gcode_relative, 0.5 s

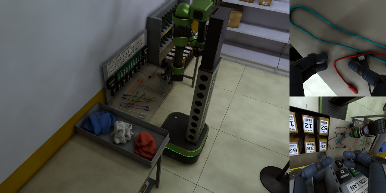R 301 -322 314, 10 46 -88, -24 87 43, 24, tips 0 -21 129, 12 20 131, -12 20 131. L 261 -79 2, -4 0 -100, 81 -59 -3, 45, tips 0 32 129, 12 -30 131, -12 -30 131. Base. Camera -429 1687 1490, 35 -66 -67, -88 -48 1

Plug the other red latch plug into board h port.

T1 G91 G1 X0.0 Y0.0 Z0.0 A0.0 B0.0 C0.0 S23.9
T2 G91 G1 X0.6 Y0.2 Z31.8 A0.0 B0.0 C0.0 S44.3
T2 M100 (thumb) 0.0 -1.1 -0.1
